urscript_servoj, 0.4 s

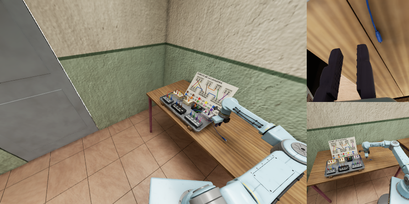R joints 69 82 89 93 136 -115 41, 533 -275 116, -8 -4 -100, 36 -93 0, 20. Torso joints 585. Base. Camera 25 190 742, 76 5 -64, 6 -100 0
servoj([1.2120, 1.4385, 1.5543, 1.6276, 2.3665, -2.0053, 0.7108])
rq_move(184)
set_torso([0.585])
set_base([0.000, 0.000, 0.0000])

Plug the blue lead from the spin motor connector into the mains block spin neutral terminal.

servoj([1.1710, 1.4750, 1.4622, 1.4782, 2.3781, -2.1617, 0.5470])
set_base([0.000, 0.000, 0.0004])
